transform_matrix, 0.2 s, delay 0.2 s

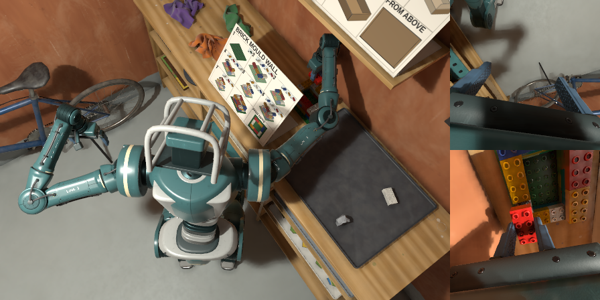R 557 -476 100, 1 0 -100, -56 83 0, 31. L 200 424 117, 0 0 -100, 0 100 0, 110. Base. Camera -377 -117 1320, 42 2 -91, 4 -100 0
right matrix: -0.832 -0.555 0.007 0.557 -0.555 0.832 0.001 -0.476 -0.007 -0.003 -1.000 0.100; gripper: 0.031
left matrix: -1.000 0.001 0.004 0.200 0.001 1.000 0.000 0.424 -0.004 0.000 -1.000 0.117; gripper: 0.110
base: 0.000 0.000 0.000

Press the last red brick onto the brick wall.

right matrix: -0.827 -0.562 0.006 0.557 -0.562 0.827 -0.007 -0.474 -0.001 -0.010 -1.000 0.077; gripper: 0.023
